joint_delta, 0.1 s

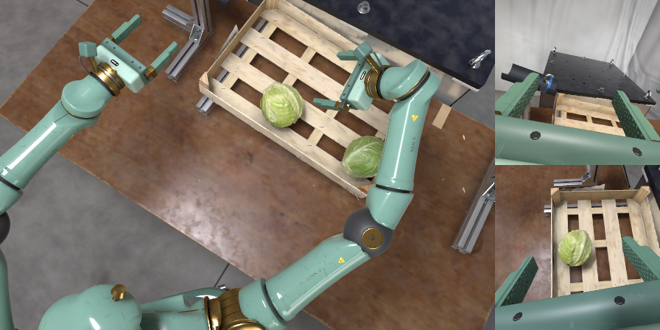R joints -27 112 60 49 -81 105 -103, 573 -562 1127, 56 44 -70, 74 -65 19, 110. L joints 133 -6 -112 51 24 0 -77, 717 -196 1212, 61 -79 -2, -79 -61 1, 96. Torso joints 193. Camera 192 -272 1912, 28 -7 -96, -23 -97 0

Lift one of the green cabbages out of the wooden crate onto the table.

R570490449525510499507500 L537511499536362479660500 T474
